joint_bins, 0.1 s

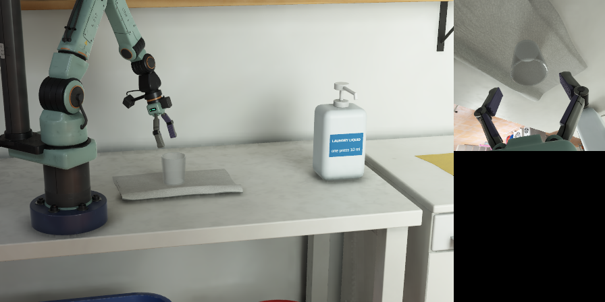R joints -6 28 3 125 19 22 73, 329 -28 973, 9 -28 -96, 95 30 1, 79. Camera -1140 -1156 1510, 80 52 -29, 54 -84 0

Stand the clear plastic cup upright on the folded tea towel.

127 122 129 126 130 135 127 218
